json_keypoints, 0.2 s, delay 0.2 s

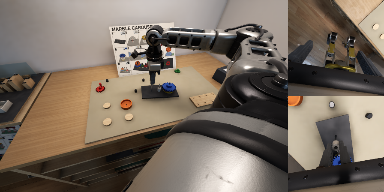R 373 -402 892, 0 -1 -100, 75 -66 0, 16. L 317 129 1114, 0 0 -100, 0 -100 0, 110. Base. Head -46 46. Camera 96 -58 1229, 49 -50 -72, -72 -70 0
{"right": {"points": [372.8, -401.1, 1012.4, 359.1, -389.6, 892.4, 386.3, -413.8, 892.5]}, "left": {"points": [316.6, 128.6, 1234.0, 316.6, 63.5, 1114.0, 316.6, 193.5, 1113.9]}, "base": [0.0, 0.0, 0.000], "head": [-0.797, 0.798]}

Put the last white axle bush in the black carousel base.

{"right": {"points": [372.4, -401.5, 997.7, 364.8, -395.6, 877.7, 379.8, -408.9, 877.8]}}
